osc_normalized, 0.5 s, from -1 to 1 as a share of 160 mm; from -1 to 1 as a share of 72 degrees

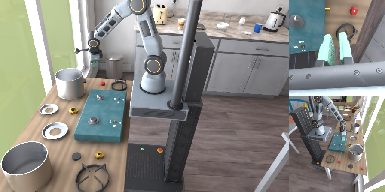R 434 -135 269, 10 -30 -95, 32 -89 31, 13. Base. Camera 128 1081 892, -2 -82 -57, -100 -3 8

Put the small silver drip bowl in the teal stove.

[0.446, 0.518, -0.361, -0.095, -0.044, 0.111, 0.72, 0.000, 0.000, 0.000]
